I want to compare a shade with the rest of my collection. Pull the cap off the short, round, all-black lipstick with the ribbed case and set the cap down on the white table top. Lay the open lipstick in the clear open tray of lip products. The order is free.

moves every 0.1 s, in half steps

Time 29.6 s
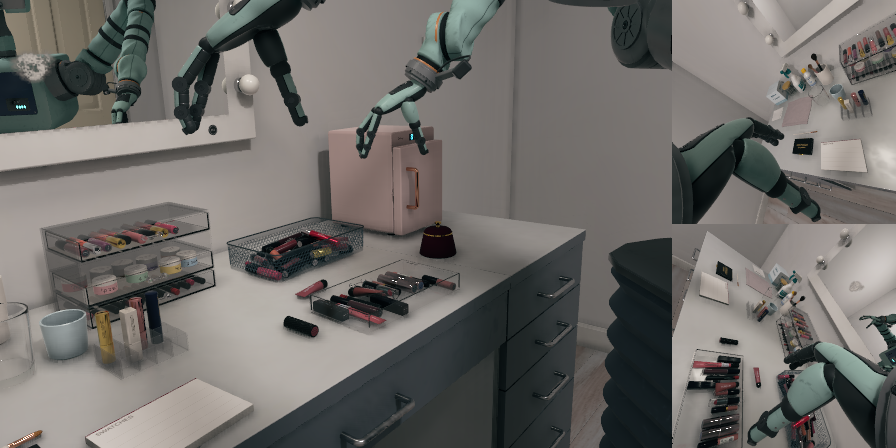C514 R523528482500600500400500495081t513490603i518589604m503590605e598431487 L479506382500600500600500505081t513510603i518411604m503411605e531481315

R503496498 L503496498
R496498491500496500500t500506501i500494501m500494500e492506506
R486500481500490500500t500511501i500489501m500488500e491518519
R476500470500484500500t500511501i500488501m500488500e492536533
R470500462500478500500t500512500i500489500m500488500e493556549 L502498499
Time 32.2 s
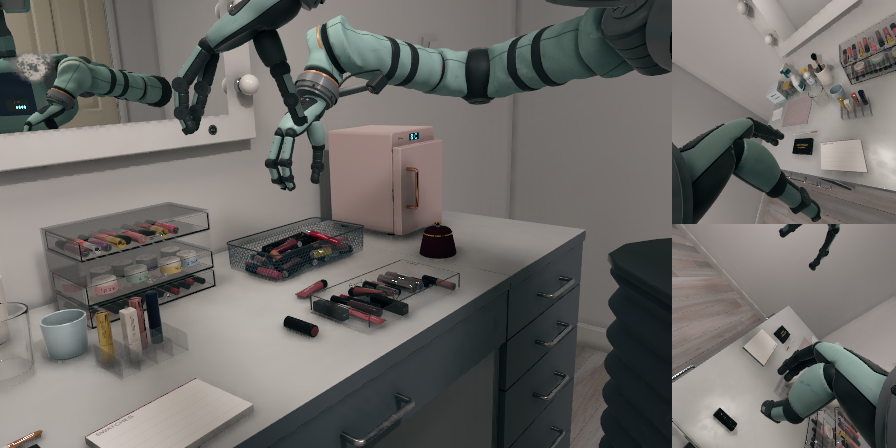C514 R487531443500600499434500425039t513514604i518565605m503565605e563499498 L479507382500600500600500505081t513510603i518411604m503411605e531481316

hold
hold
hold
R502502499 L503502498
R500512497e494512499 L502512496e496512501
R500524497e494522502 L500524497e490522497
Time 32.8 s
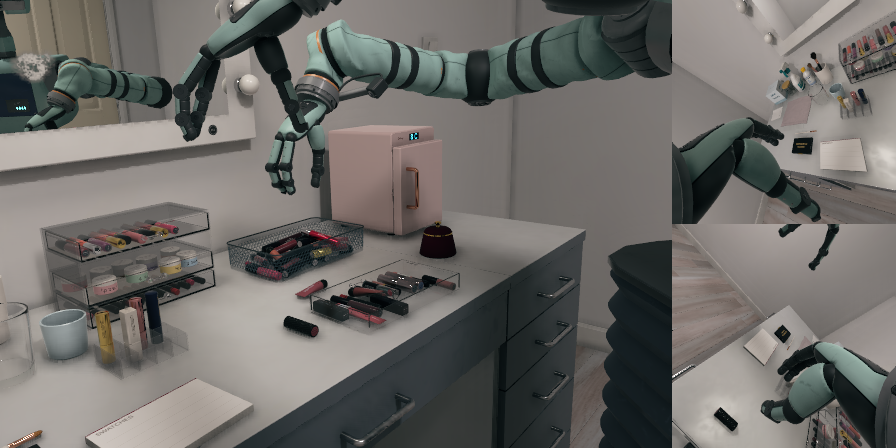C514 R487534443500600499434500425039t513514604i518565605m503565605e563500499 L479509382500600500600500505081t513510603i518411604m503411605e531482315

R500536497e492532506 L499538498e486534498
R500546500e492538506 L500546500502500499500e485542496
R502550499e494542505 L502550499e484542494
R503542498500500500500e492538506 L503542498e484538494
R503540498e491538504 L503540498e482538496
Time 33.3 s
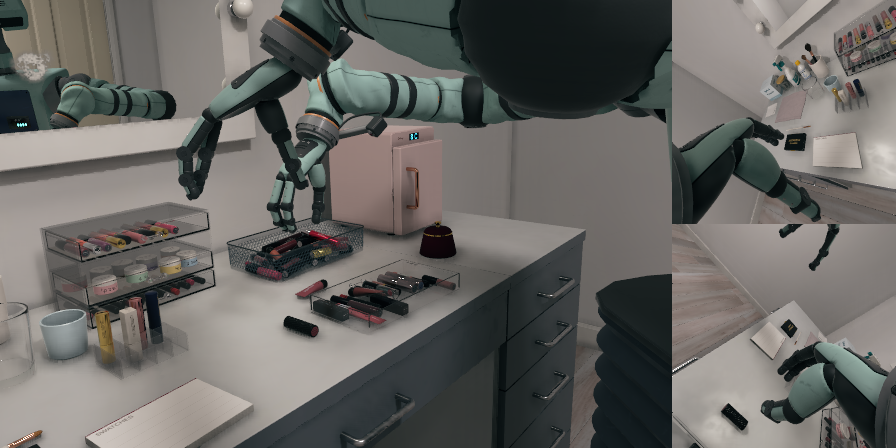C514 R487548443501600500434500425039t513514604i518565605m503565605e562509501 L479523382501600500600499505081t513510603i518411604m503411605e527492313

R502538499e491538504 L503540498499500498500e483538497
R502534499e491536504 L502534496e483536497
R502536499e491536504 L502534499e482536496
R502538499e489538505 L502538499e482536496
R503540498e491538504 L503540498e481536494
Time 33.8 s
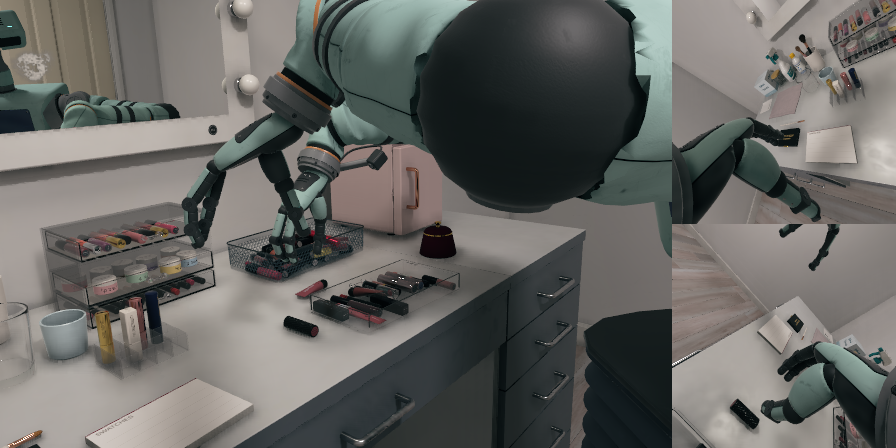C514 R487559443501600500434500425039t513514604i518565605m503565605e561519503 L479535382502600500600498505081t513510603i518411604m503411605e522502311

R503538498e491536504 L503538498e481534494
R503538500e491536504 L503536498e482532496
R503534500e491532504 L503534498e482530496
R503532498e491530504 L504532499e482528496
R503534498e491532504 L504534499e482524496
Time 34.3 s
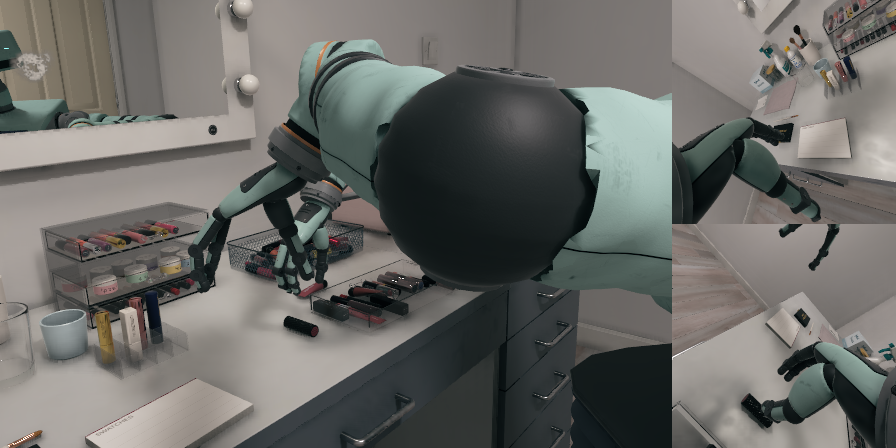C514 R487570443500600500434500425039t513514604i518565605m503565605e560527505 L479546382501600500600499505081t513510603i518411604m503411605e517510310

R503530498e492528503 L503528498e485520496
R504518499e495518504 L503518498501500502500e488510497
R504504499 L507504500e494498499
R504496499 L508496497e500492500
hold
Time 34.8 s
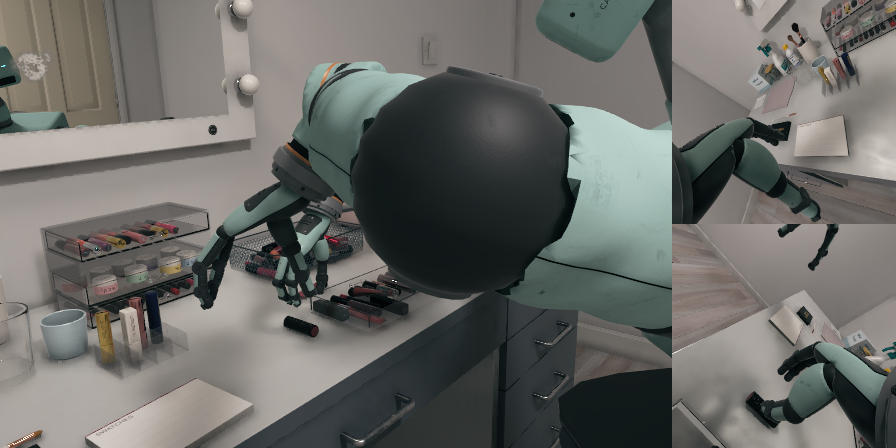C514 R487573443500600500434500425039t513514604i518565605m503565605e560529506 L479549382500600500600500505081t513510603i518411604m503411605e515510308

L504498499
L502502499500500500500
R502502499501500502500
R502502499
R503506500
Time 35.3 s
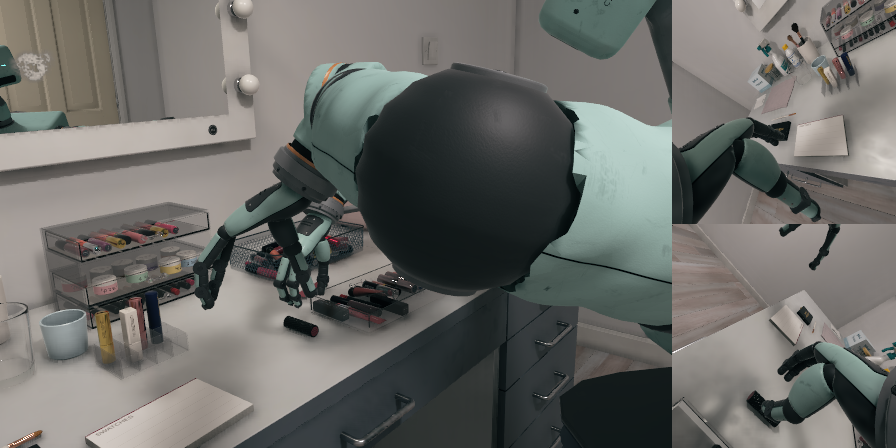C514 R487574443500600500434500425039t513514604i518565605m503565605e560529506 L479549382500600500600500505081t513510603i518411604m503411605e515509309

R503512500
R503516500
R503520500 L502498499
R503522500
R501524502
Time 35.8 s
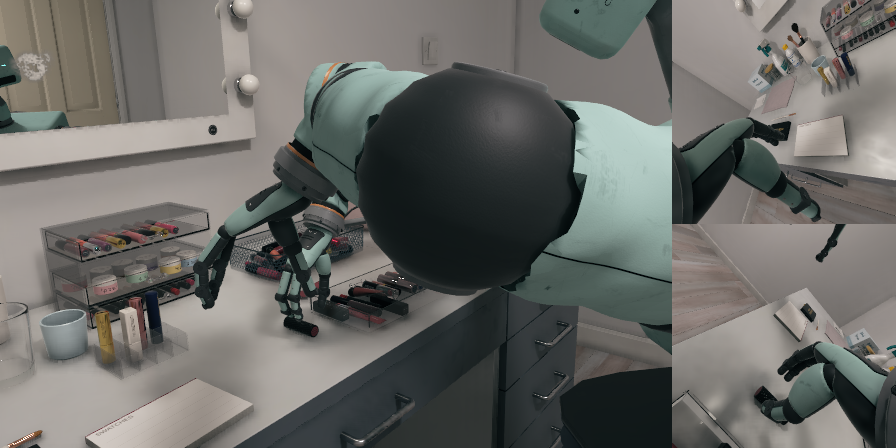C514 R487580443500600500434500425039t513514604i518565605m503565605e560532506 L479549382500600500600500505081t513510603i518411604m503411605e515509309

R501526502
R501524502
R503522500
R503518500
R501514502
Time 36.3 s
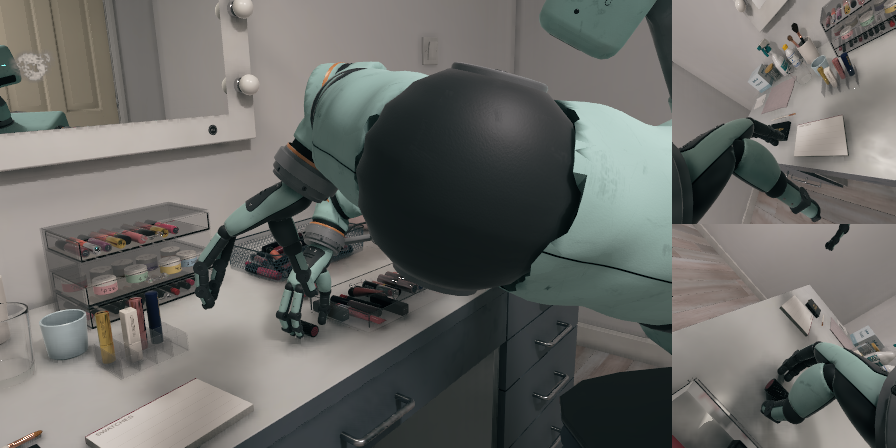C514 R487587444500600500434500425039t513514604i518565605m503565605e560536506 L480549382500600500600500505081t513510603i518411604m503411605e515509309

R501510502
hold
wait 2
R503496498t500504500i500496500m500496500
R505494496i500495500
Rt500504500m500496500
